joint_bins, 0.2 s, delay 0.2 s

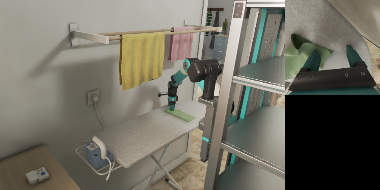R joints 22 59 81 0 39 -70, 740 -310 894, 2 -1 -100, 74 -67 3, 75. Torso joints 749. Camera -253 935 1627, 68 -63 -37, -68 -74 2

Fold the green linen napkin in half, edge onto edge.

128 127 128 128 130 128 203 128
